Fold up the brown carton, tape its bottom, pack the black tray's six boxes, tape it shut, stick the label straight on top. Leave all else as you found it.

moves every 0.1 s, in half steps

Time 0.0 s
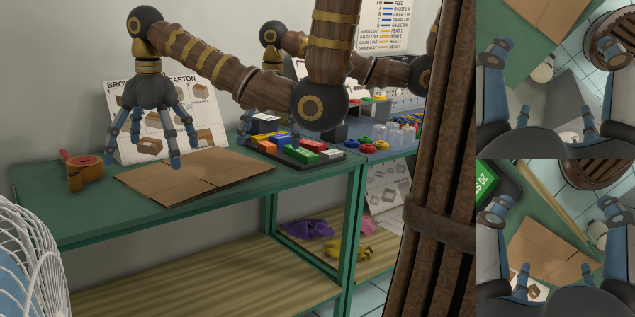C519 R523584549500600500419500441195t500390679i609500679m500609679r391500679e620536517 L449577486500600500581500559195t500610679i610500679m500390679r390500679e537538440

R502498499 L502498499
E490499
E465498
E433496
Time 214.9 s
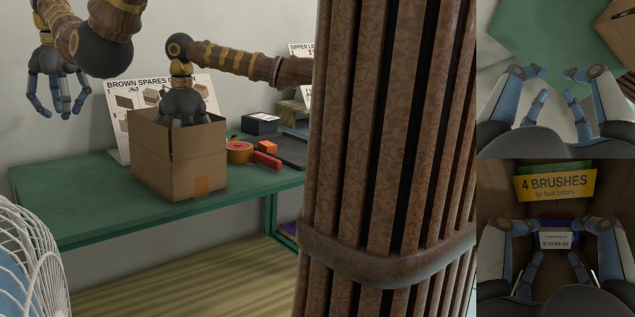C519 R461593535500600500599500488091t500445679i555500679m500555679r445500679e559530501 L378564532497600506583499556050t500535679i535500679m500465679r465500679e439515444

R503492500
R504480501
R504454501502500501500
R504420498503500505500
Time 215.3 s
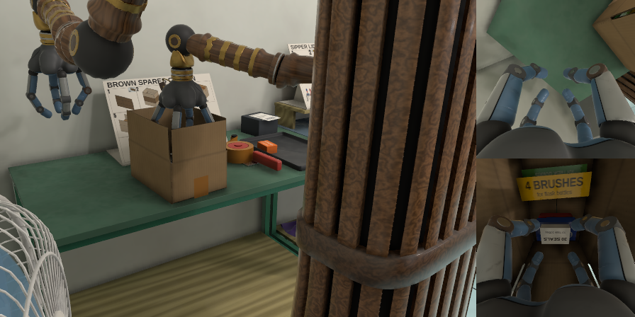C519 R461585536499600501599502488090t500445679i555500679m500555679r445500679e560530501 L378565532497600506583499556050t500535679i535500679m500465679r465500679e439515444

R507396501505500509500
R511388506508496512500
R522402523510488510500
R543432548511478506500
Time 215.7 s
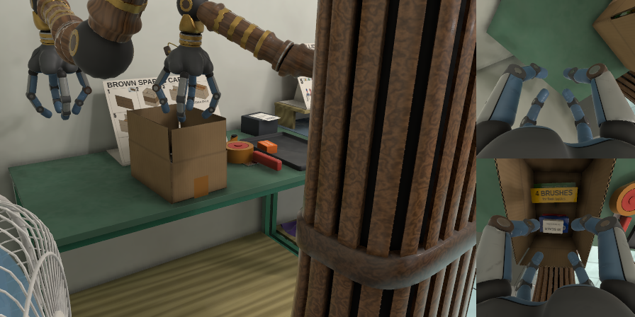C519 R464563540489599507599511496090t500445679i555500679m500555679r445500679e562530500 L378564532497600506583499556050t500535679i535500679m500465679r465500679e439515444

R562462573509466502500
R574484593507458498500
R582498602506454492500
R582506602503454490500
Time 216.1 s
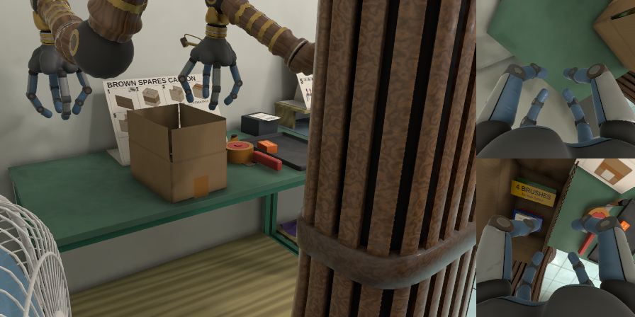C519 R480560560489599509595508529090t500445679i555500679m500555679r445500679e568531501 L378564532497600506583499556050t500535679i535500679m500465679r465500679e438515444

R579516600502454488500
R577530598500454487500
R575542594497454487500
R574552590496454489500
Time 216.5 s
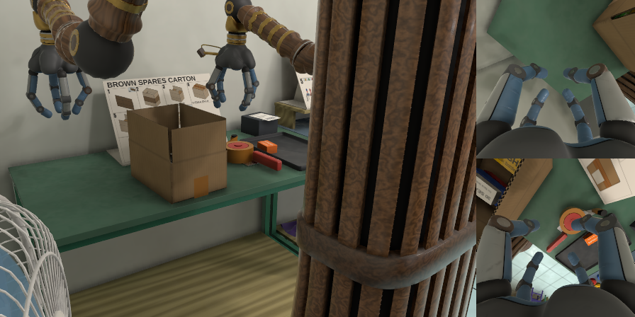C519 R497568582495600503579502561090t500445679i555500679m500555679r445500679e568531506 L378564532497600506583499556050t500535679i535500679m500465679r465500679e439515444

R572558589496456492500
R572562589498456493500
R570564588499458494500
R569564587501460496500
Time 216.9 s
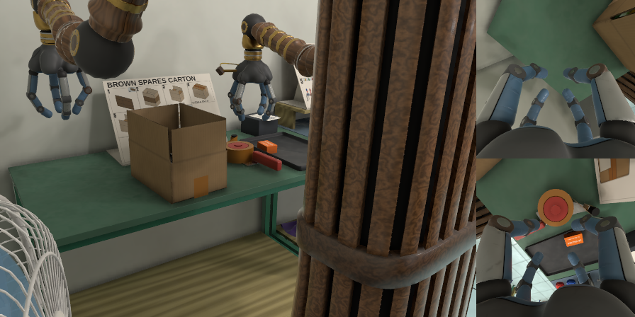C519 R511581600499600499558501582090t500445679i555500679m500555679r445500679e569529514 L378564532497600506583499556050t500535679i535500679m500465679r465500679e439515444

R567564582501464498500
R564562580503466500500
R556554568504472501500
R539536547503480500500
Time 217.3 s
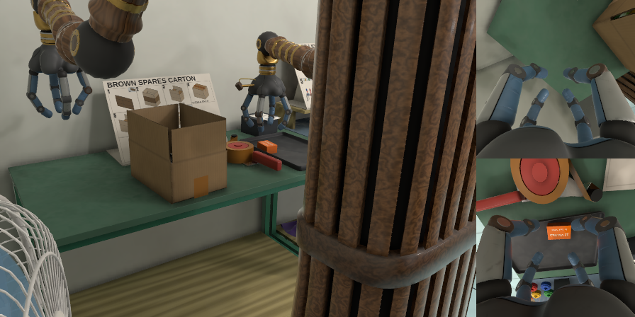C519 R525595617500600499535501594090t500445679i555500679m500555679r445500679e569527523 L378564533497600506583499556050t500535679i535500679m500465679r465500679e439515443

R521518525503488500500
R507506508
R501500498
hold
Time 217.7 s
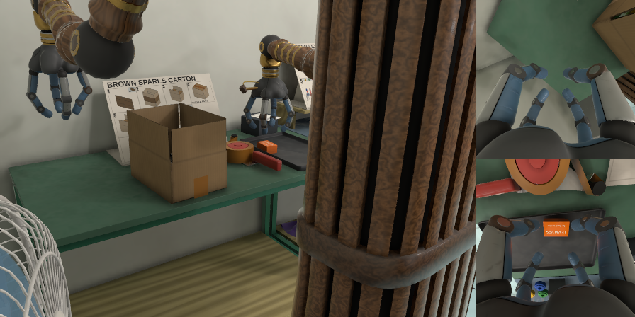C519 R527597621500600500530500596090t500445679i555500679m500555679r445500679e569526525 L378564532497600506583499556050t500535679i535500679m500465679r465500679e439515444

hold
R501508498
R501520498
R501534498
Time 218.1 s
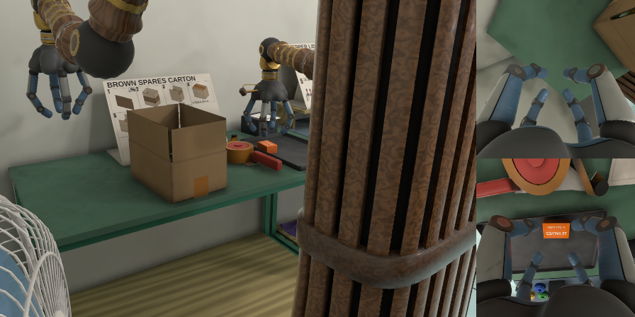C519 R527601621500600500530500595090t500445679i555500679m500555679r445500679e569526525 L378564532497600506583499556050t500535679i535500679m500465679r465500679e439515444

R500546497
R500548497
R501542498
R501530498
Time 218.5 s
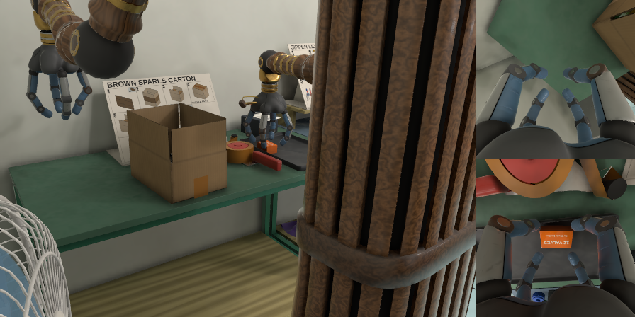C519 R527611621500600499530500595090t500445679i555500679m500555679r445500679e569525526 L378564533497600506583499556050t500535679i535500679m500465679r465500679e439515444

R501516498
R501506498
hold
hold
hold
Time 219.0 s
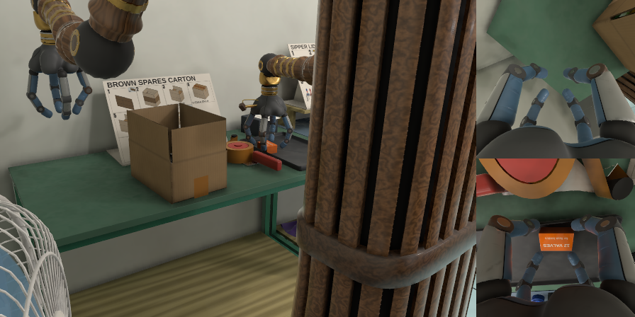C519 R527613621500600500530500595090t500445679i555500679m500555679r445500679e569525526 L378564532497600506583499556050t500535679i535500679m500465679r465500679e439515444

Rt500505500i495500500m500495500r505500500
hold
Rt500505500i495500500r505500500
Rt500505500i495500500m500495500r505500500
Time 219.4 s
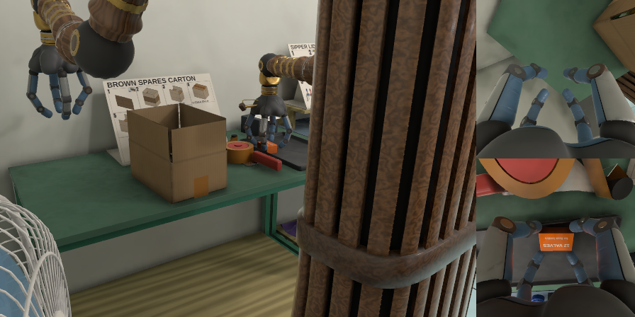C519 R527613621500600500530500595081t500450679i550500679m500551679r449500679e569525526 L378564532497600506583499556050t500535679i535500679m500465679r465500679e439515444

Rt500505500i495500500m500495500r505500500
Rt500505500i495500500r505500500
Rt500505500i495500500m500495500r505500500
Rt500505500i495500500m500495500r505500500
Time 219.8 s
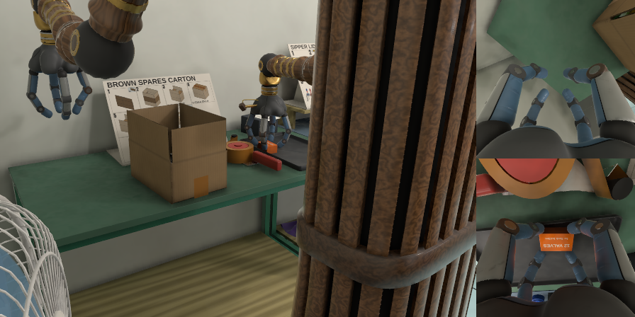C519 R527613621500600500530500595070t500456679i545500679m500546679r455500679e569525526 L378564532497600506583499556050t500535679i535500679m500465679r465500679e439515444

Rt500505500i495500500r505500500
Rt500501500i499500500m500499500r501500500
Rt500503499i495500498m501495498r506499498
Rt500506497i491501496m501491496r510499496
Rt500509497i488501496m501488496r513499495
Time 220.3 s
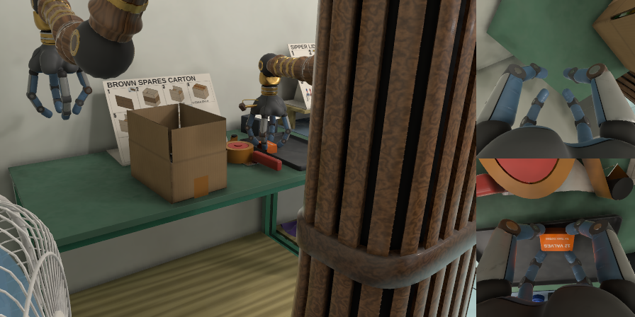C519 R527613621500600500530500595064t500459678i541499678m499542678r458501679e569525526 L378564532497600506583499556050t500535679i535500679m500465679r465500679e439515444

Rt500508497
Ri491503497r511497496
Rm503492498r511495497
Ri492505498
Rr511494497
hold
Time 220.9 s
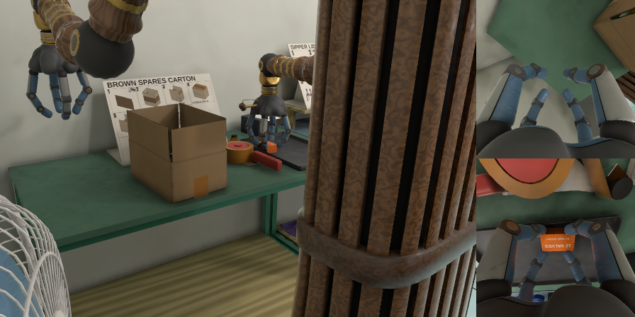C519 R527613621500600500530500595061t500460678i540498678m498540678r459502678e569525526 L378564532497600506583499556050t500535679i535500679m500465679r465500679e439515444

R501490498
R501478498i492506497m504492497r511493496
R498458496500498500500
R495436493500496500500
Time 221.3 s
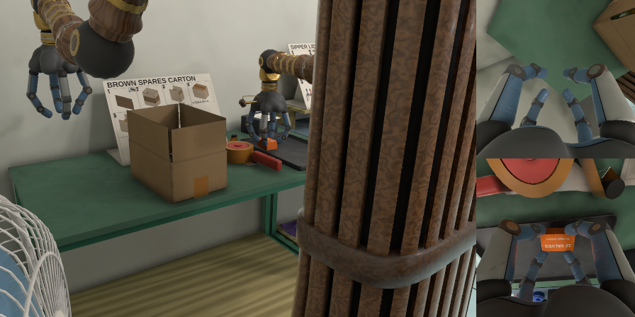C519 R527610621500600500530500596061t500460678i540498678m498540678r459502678e569526525 L378564533497600506583499556050t500535679i535500679m500465679r465500679e439515444

R484420485500488500500
R465414470498476499500m506492497r510492496
R447414454498464499500
R433416446498456499500
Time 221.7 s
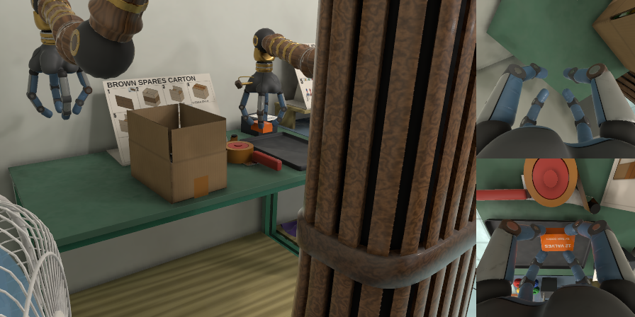C519 R520590615500600501512499599061t500460678i540498678m498540678r459501678e569527522 L378564532497600506583499556050t500535679i535500679m500465679r465500679e439515444

R425418440500450500500i492507497e490498500
R422420434502448501500
R422426432506446502500
R419430429509446505500
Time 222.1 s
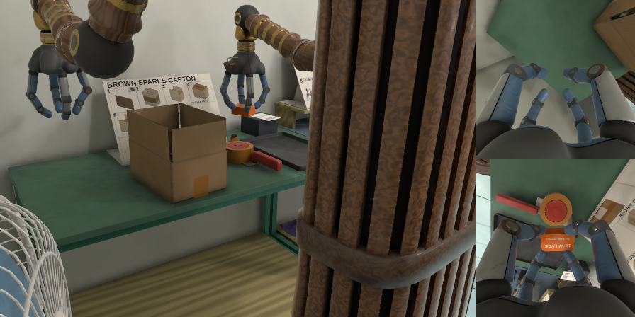C519 R502572601498600504473496596061t500460678i540498678m498540678r459501678e567528519 L378564532497600506583499556050t500535679i535500679m500465679r465500679e439515444

R419434429511446506500i492508497m507493497
R416434429511444506500
R414442428509444505500
R413454427507444503500
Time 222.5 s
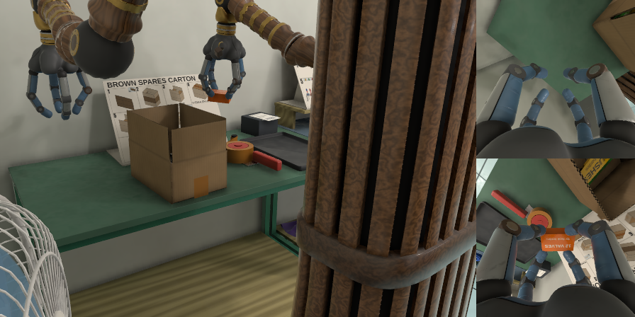C519 R483558586491599511436486576061t500460678i540499678m498540678r459501678e564528516 L378564532497600506583499556050t500535679i535500679m500465679r465500679e439515444

R409466424506446499500
R406478422503446497500m508492498
R404486422499446494500
R405490423499446494500
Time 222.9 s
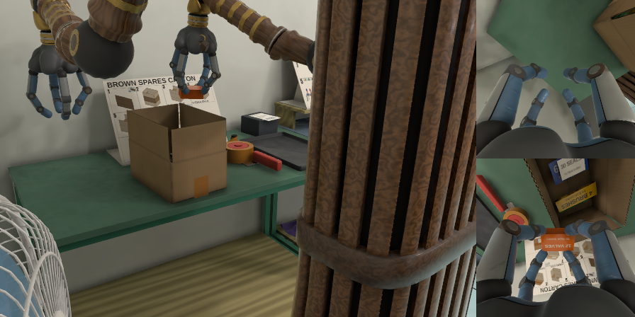C519 R465553571489599510413486547061t500460678i540499678m498540678r459501678e555525519 L378564532497600506583499556050t500535679i535500679m500465679r465500679e439515444

R414500431498452493500
R434518444495462491500
R458544463492474488500
R480572484490488490500
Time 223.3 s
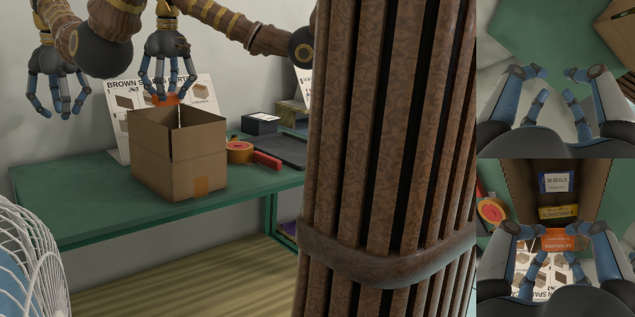C519 R446558556497600504401496513061t500460678i540499678m498540678r459502678e544519523 L377564532497600506583499556050t500535679i535500679m500465679r465500679e439515444

R495592496492496494500
R503604500
R506606499
R507604501499502502500
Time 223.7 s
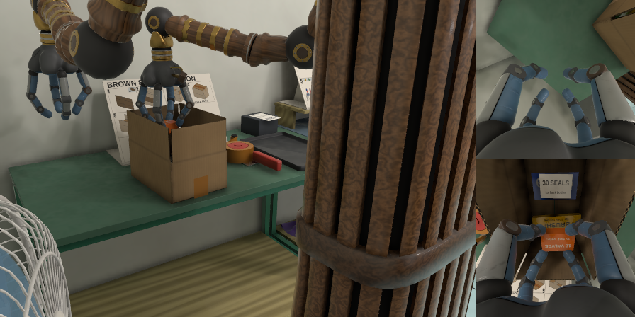C519 R445580555501600500401501511061t500460678i540499678m498540678r459501678e544520522 L378564532497600506583499556050t500535679i535500679m500465679r465500679e439515443

R504592501
R504574501
R504550501
R504526501
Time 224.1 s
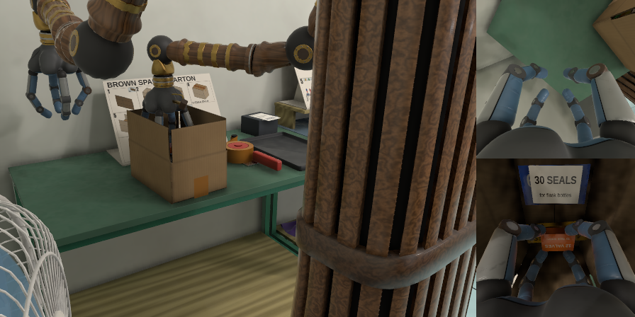C519 R445597555501600500401501512061t500460678i540499678m498540678r459501678e543520521 L377565532497600506583499556050t500535679i535500679m500465679r465500679e439515443

R506510499
R506502499502500501500
hold
hold
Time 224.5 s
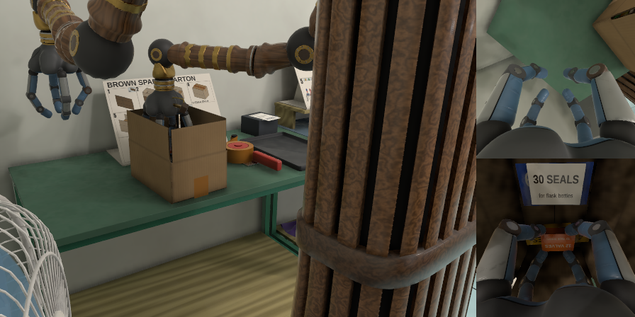C519 R445598555500600500401500512061t500460678i540499678m498540678r459501678e544520520 L378564532497600506583499556050t500535679i535500679m500465679r465500679e439515444

hold
hold
R504500501
R507500501
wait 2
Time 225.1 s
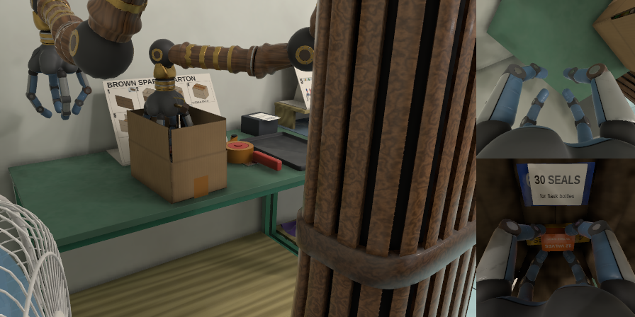C519 R446598555500600500401500512061t500460678i540499678m498540678r459502678e545520520 L378564532497600506583499556050t500535679i535500679m500465679r465500679e439515444

hold
Rt500503499i496504498m504495498r506496498
Rt500501500i499500500m500499500r501500500
Rt500499500i501500500m500501500r499500500
Rt500498500i502501500m500502500r498499500
Rt500498500i503501500m501503500r498499500
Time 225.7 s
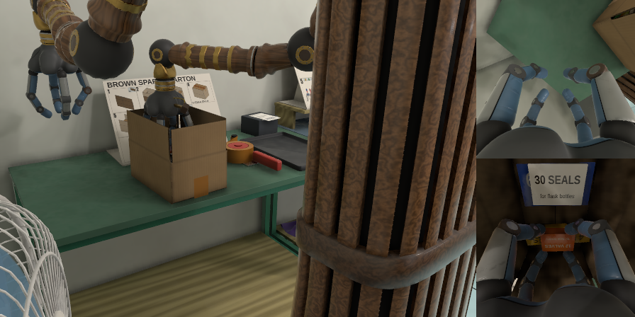C519 R446598555500600500401500512064t500458678i541498678m497542678r457503679e545520520 L378564532497600506583499556050t500535679i535500679m500465679r465500679e439515444

Rt500497500i503501500m501503500r498499500
Rt500491500i510501500m502509500r492498500
Rt500491500i509501501r490498500
Rm502507501r493498500
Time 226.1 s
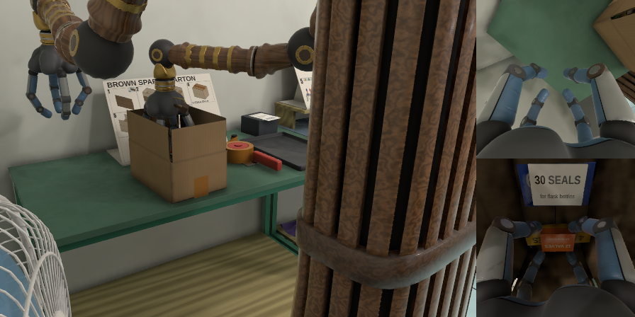C519 R446598555500600500401500512081t500449679i550499678m499550678r449501679e544520520 L378564532497600506583499556050t500535679i535500679m500465679r465500679e439515444

Rr497499500
R503494500i501501500
R503486500i501501500
R503474500500498500500
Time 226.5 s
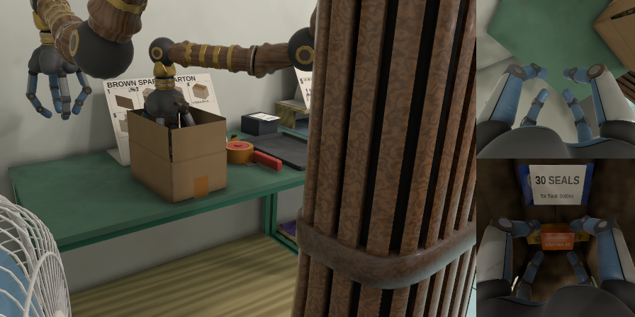C519 R446596555500600500401500512084t500448679i552500679m500552679r447500679e545520520 L378564532497600506583499556050t500535679i535500679m500465679r465500679e439515444

R505458497500494500500
R509452492500482500500
R515462484500466500500e511502509
R521474481500452500500
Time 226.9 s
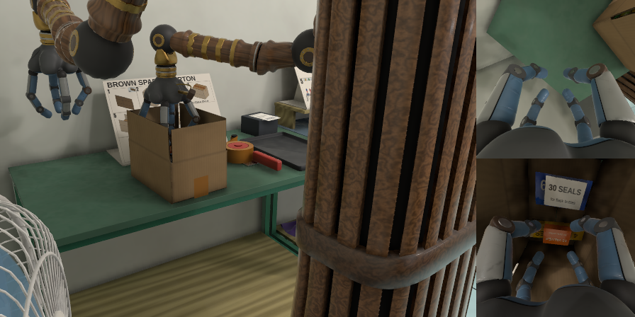C519 R448588553500600501400500492084t500448679i552500679m500552679r447500679e547521520 L378564532497600506583499556050t500535679i535500679m500465679r465500679e439515444

R523482478498444499500
R524486473498440499500
R523488472500440500500
R520490478500450500500
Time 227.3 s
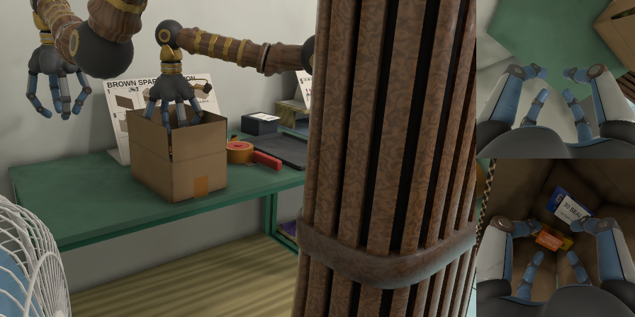C519 R452585547499600500414500449084t500448679i552500679m500552679r447500679e553524519 L378564532497600506583499556050t500535679i535500679m500465679r465500679e439515444

R515492484498466499500
R509494492498480499500
R505498497501490498500t500500501
Rm501501500
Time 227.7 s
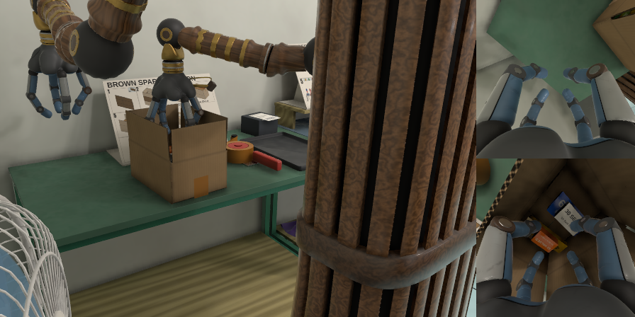C519 R454584546500600501422500438084t500448679i552500679m500551679r447500679e554525518 L378564532497600506583499556050t500535679i535500679m500465679r465500679e439515444

R503498500500500500500
R503498500
R503494500t500499500 L503494500
R503482500e495480506 L503482500e496480505
R503468500m500501499e495464506 L503466500e496464505
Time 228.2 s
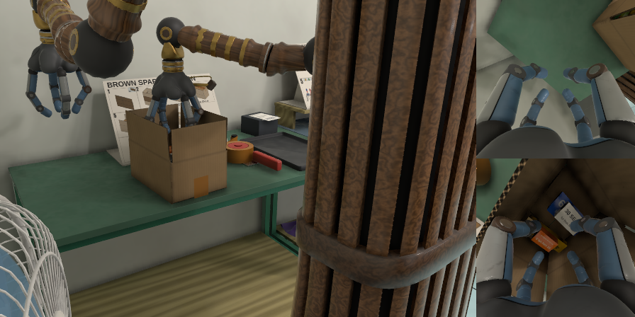C519 R454582546500600500422500438084t500448679i552500679m500552679r447500679e554523518 L377563532497600506583499556050t500535679i535500679m500465679r465500679e439514444

R503464500t500500499e496458505 L504462498e496458505
R504472498e496468505 L504470498e496466505
Rm500500501e496482505 L503484500e496480505
R503496500
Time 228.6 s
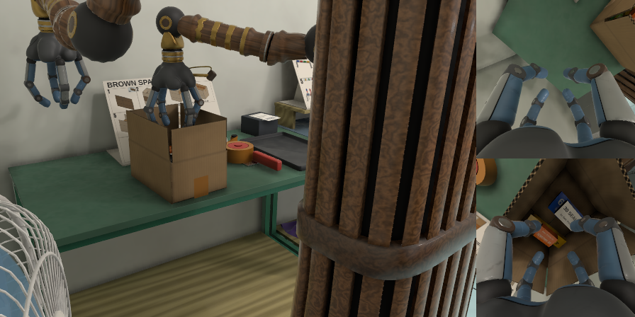C519 R454577545500600500422500438085t500448679i552500679m500553678r447500679e554517518 L378557532497600506583499556050t500535679i535500679m500465679r465500679e439507444

hold
hold
hold
hold
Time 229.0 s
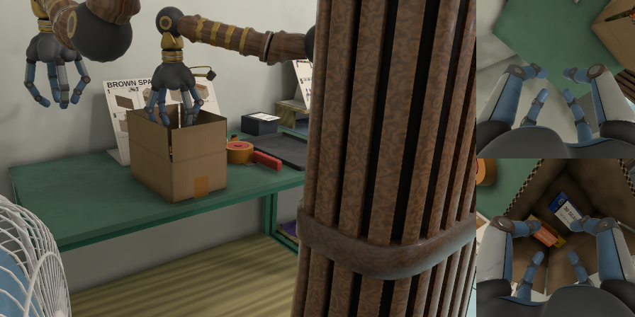C519 R454577546500600500422500438085t500448678i552500679m500552679r447500679e554517518 L377557532497600506583499556050t500535679i535500679m500465679r465500679e439507444

hold
Le507500513
Le515502520
Rt500499500i502500500m500501499r499500500 L506498499t500501500i501500500m500499500r499500500
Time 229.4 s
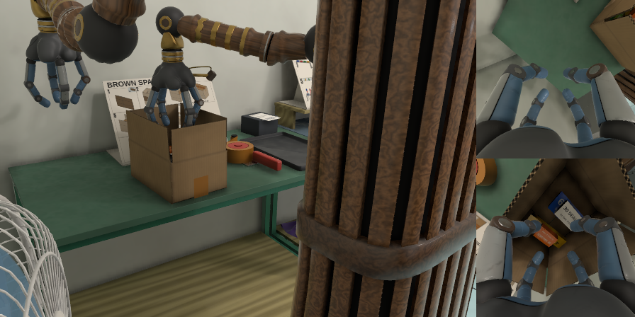C519 R454577545500600500422500438085t500448678i552500679m500552679r447500679e554517518 L378557532497600507583499556050t500535679i535500679m500465679r465500679e441508445

Rt500493500i507500500m500507499r493500500 L516496493500500503500t500507500i507500500m500494500r493500500e517508504
R503498500t500487500i513500500m500512500r488500500 L531496484501498506500t500512500i512500500m500488500r488500500
Rt500483500i517500500m500517500r483500500 L559494471502498507500t500516500i516500500m500484500r483500500
Rt500482500i518500500m500518500r482500500 L585490458504496511500t500518500i518500500m500481500r482500500
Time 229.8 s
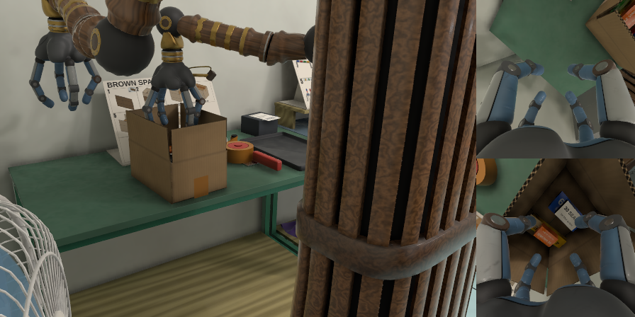C519 R454577546500600500422500438106t500436679i563500679m500562679r437500679e554517518 L384556529494600508583501556071t500546679i545500679m500455679r455500679e449513442

Rt500482500i519500500m499522500r481500500 L601492451504496514500t500518500i519500500m500481500r481500500
R503498500t500482500i519500500m499527499r481500500 L607492447503496515500t500518500i519500500m500481500r481500500
Rt500480500i519500500m500532498r481500500 L605492446501494514500t500518500i519500500m500481500r481500500
R500498500t500475499i519500500m500536495r481500500 L607494447501494514500t500518500i519500500m500481500r481500500
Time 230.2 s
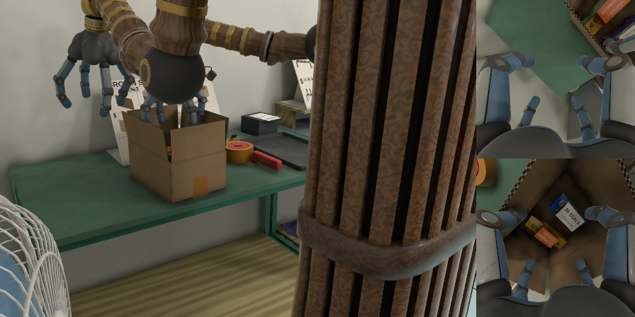C519 R454577546500600500422500438156t500414679i588500679m500590680r412500679e554517518 L409554516481598511580508560121t500571679i570500679m500430679r430500679e472523428

Rt500474497i519500499m500537492r481500499 L607494447501496514500t500518500i519500500m500481500r481500500
Rt500474496m500532491 L605494446504496514500t500518500i519500500m500481500r481500500
Rt500477495m500531490 L607494447504496514500t500518500i519500500m500481500r481500500
R502496501t500479495i503500500m500528490r497500500 L607494447503496515500t500519500i519500500m500481500r481500500
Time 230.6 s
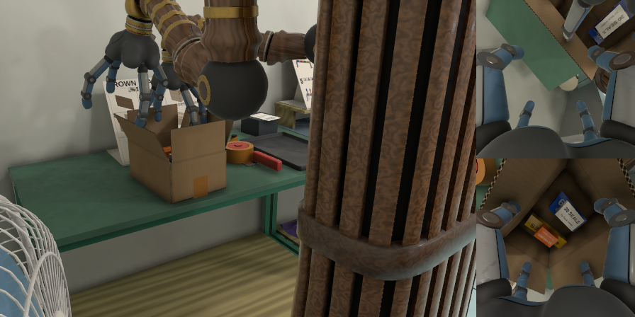C519 R453577546500600500422500438184t500401680i604500679m500605679r396500678e554517518 L432553504470594514576514563167t500594679i593500680m500407679r407500680e498526413

Rt500480494 L599494451503496513500i515500499m500485499r485500499
Rt500483494 L588494455502496510500t500506499
Rm499516492 L575496461502496510500t500502500m500497500
R500500500m499513493 L559496471501498508500m500499500r499500500e531486445
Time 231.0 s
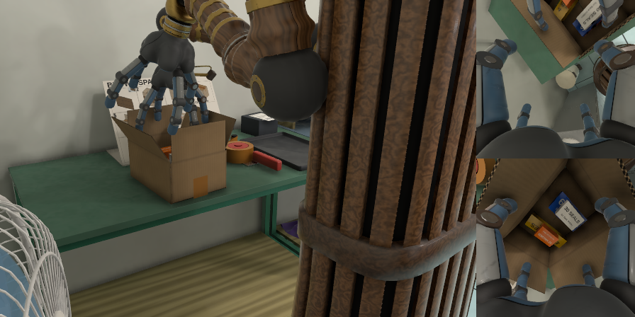C519 R453576546500600500422500438195t500397679i605500679m500614677r395500679e554517519 L450551495463591516573518565189t500604679i604500679m500395679r395500679e518522397

R500490500m499511494 L541498481501498506500e503492458
R500468500m499509494 L519500489e497498482
R502444501t500490497m500507496 L505500497
R502424504t500503502i495500502m500492504r506500502
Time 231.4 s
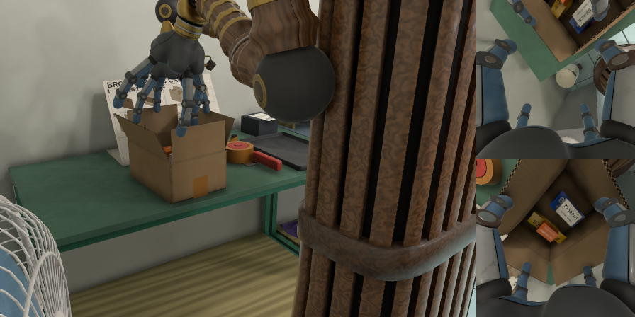C519 R453567546500600500422500438195t500389677i605500679m500618674r395500679e553516520 L453551493461591516572520566190t500605679i605500679m500395679r395500679e518521391

R501416514501500496500t500511504i489500503m501483508r511500503
R500426538503498490500t500514504i489500503m500479508r512500503
R497446567507496482500t500511502i489500502m500483505r511500502
R493470595509496476500t500496499i508500498m500501499r492500498
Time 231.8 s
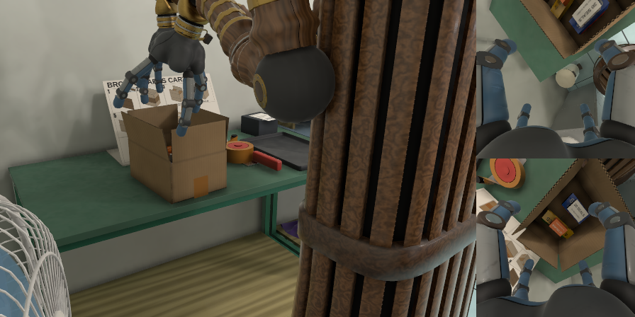C519 R453553558509600504423510437175t500403681i593500682m500598682r408500682e546511528 L453551493461591516572520566190t500605679i605500679m500395679r395500679e518521391

R492484609511494473500m500506497
R493484610511492473500i511500497m500507497e443424580
R494478606511494473500e442418574
R496472607513494474500
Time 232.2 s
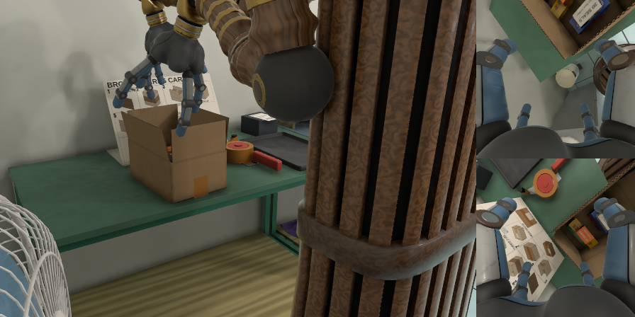C519 R452550583530594513431531435190t500395679i604500679m500605679r396500679e533494545 L453551493461591516572520566190t500605679i605500679m500395679r395500679e518521391

R496470597510494478500
R498474573508496483500
R498482544506496489500
R501492518
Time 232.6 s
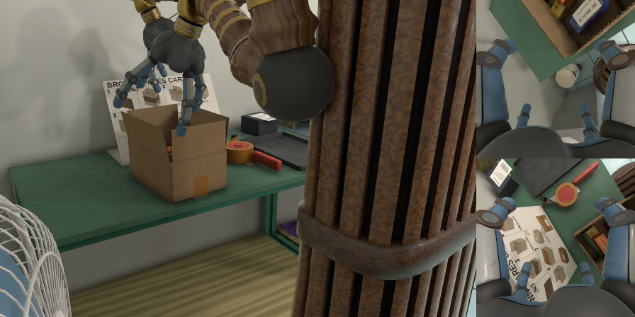C519 R451545598541589518437542434190t500395679i605500679m500605679r396500679e522480551 L453551493461591516573520566190t500605679i605500679m500395679r395500679e519521391

hold
R503500497
hold
hold
hold
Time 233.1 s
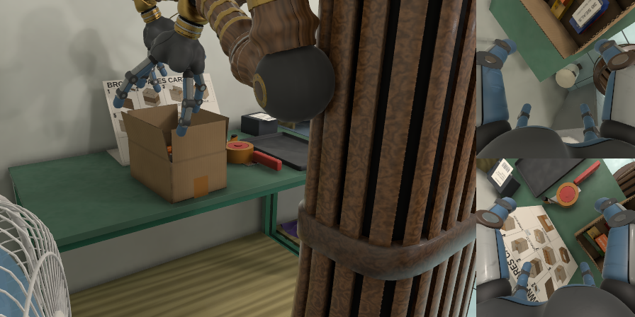C519 R451545598541590518437542434190t500395679i605500679m500605679r396500679e522480551 L453551493461591516573520566190t500605679i605500679m500395679r395500679e519521391

R500498497 L500500500
R498498496
L501500498
hold
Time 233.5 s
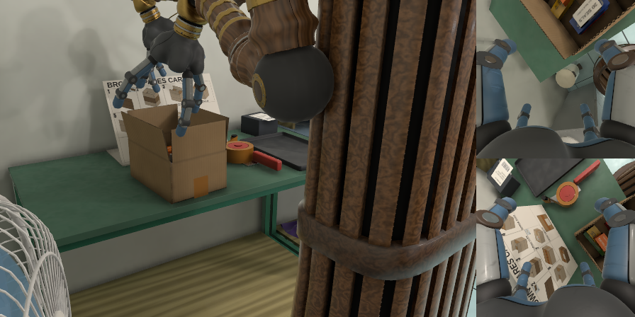C519 R451545598540590519437542434190t500395679i605500679m500605679r396500679e521480551 L453551493461591516573520566190t500605679i605500679m500395679r395500679e518521391

hold
R504500498 L501500498
R504506498 L501506498
R501516498 L503516497
R500528497501498498500 L503528497
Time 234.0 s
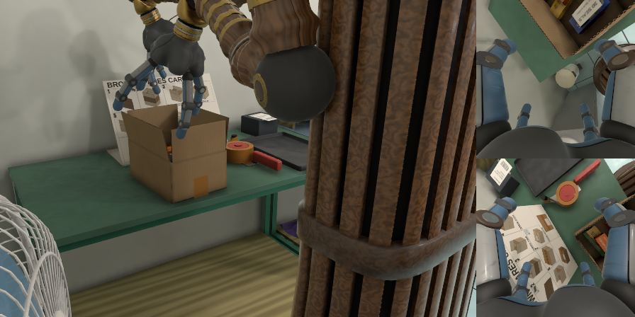C519 R451547598540590519437542434190t500395679i605500679m500605679r396500679e521480551 L453553493461591516573520566190t500605679i605500679m500395679r395500679e519521390

R500540497 L501538498499498502500
R503548497 L501544498496496502500
R505548497499500502500 L502546501
R509544492497500503500 L498540509494498501500
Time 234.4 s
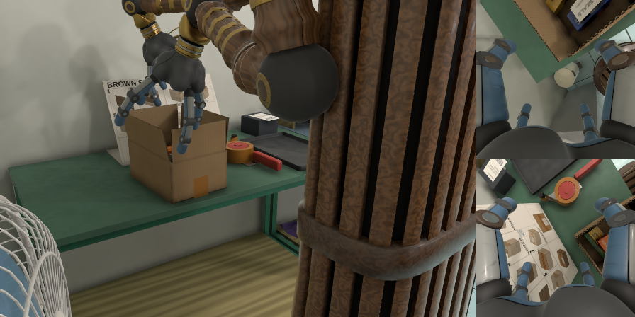C519 R451558598541589519438542434190t500395679i605500679m500605679r396500679e519480548 L453563494460591513571522567190t500605679i605500679m500395679r395500679e520521390

R514536486496502502500 L494532513494498501500
R520528478493504502500 L488518524494498501500
R526518467492502501500 L482510532496496499500
R529518461490498500500 L477510538502494501500
